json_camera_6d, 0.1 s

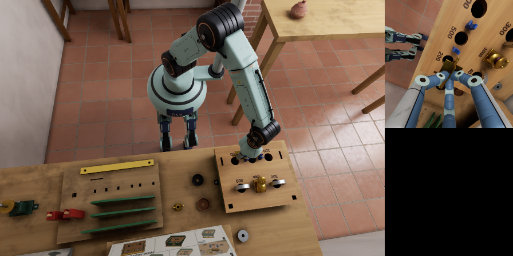R 221 113 928, -7 41 91, 12 91 -40, 0, tips 0 -8 147, 7 5 146, -6 5 146. Base. Camera 1870, 7 -43 -90
{"arm": {"position": [0.221, 0.113, 0.928], "rotation": [0.990, -0.082, 0.114, 0.121, 0.907, -0.404], "gripper": 0.000, "thumb": [0.000, -0.008, 0.147], "index": [0.007, 0.005, 0.146], "middle": [-0.006, 0.005, 0.146]}, "base": [0.000, 0.000, 0.000]}

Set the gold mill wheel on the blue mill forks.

{"arm": {"position": [0.274, 0.109, 0.935], "rotation": [0.991, -0.086, 0.105, 0.122, 0.904, -0.410], "gripper": 0.000, "thumb": [0.000, 0.002, 0.141], "index": [-0.001, -0.003, 0.140], "middle": [0.002, -0.003, 0.140]}, "base": [0.000, 0.000, 0.000]}
